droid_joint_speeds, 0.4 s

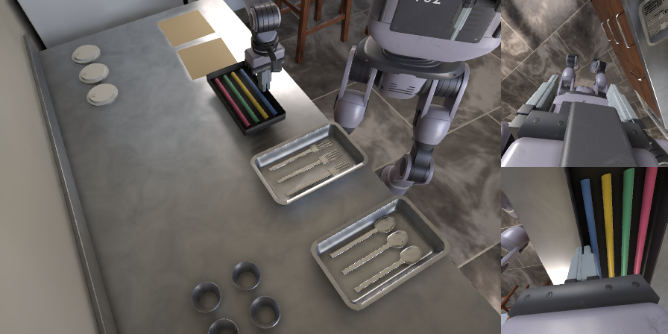R joints 74 91 -76 124 -92 87 -12, 321 -411 55, 2 -1 -100, 71 -70 2, 2. L joints 120 20 -78 104 -56 103 -88, 305 53 288, 0 0 -100, 0 -100 0, 94. Torso joints 355. Camera 1050 -196 764, -52 -20 -83, -30 95 -4

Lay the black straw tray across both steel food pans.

[0.15, -0.18, 0.21, -0.05, 0.17, 0.33, 0.12, 1.00, 0.00, 0.00, 0.00, 0.00, 0.00, 0.00, 0.00, 0.00, 0.000]
